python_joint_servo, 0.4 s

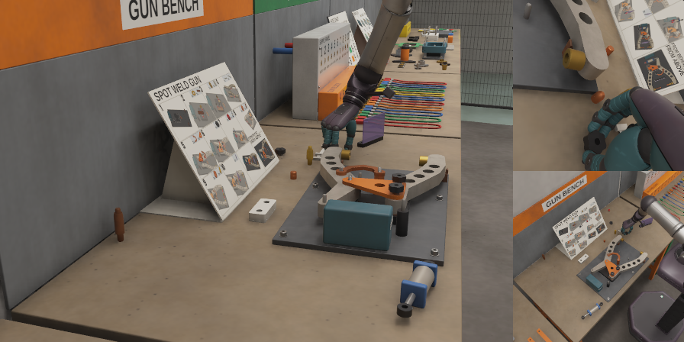R joints 11 85 -29 69 -90 -61 41, 575 -144 18, -1 0 -100, 57 82 0, 21, tips 15 27 124, 24 63 125, 6 64 126, -10 40 62, -21 40 56. Torso joints 906. Base. Camera 293 1368 487, 31 -90 -32, -95 -32 -1
arm.servo_j([0.183, 1.487, -0.503, 1.200, -1.572, -1.064, 0.722])
arm.gripper.move(0.021)
arm.move_thumb(0.015, 0.027, 0.124)
arm.move_index(0.024, 0.063, 0.125)
arm.move_middle(0.006, 0.064, 0.126)
arm.move_ring(-0.010, 0.040, 0.062)
arm.move_little(-0.021, 0.040, 0.056)
torso.move(0.906)
base.move(0.000, 0.000, 0.000)

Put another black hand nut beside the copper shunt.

arm.servo_j([0.129, 1.357, -0.534, 1.321, -1.629, -1.119, 0.697])
arm.gripper.move(0.007)
arm.move_thumb(0.016, 0.040, 0.121)
arm.move_index(0.023, 0.057, 0.123)
arm.move_middle(0.006, 0.056, 0.123)
arm.move_ring(-0.010, 0.041, 0.057)
arm.move_little(-0.021, 0.040, 0.053)
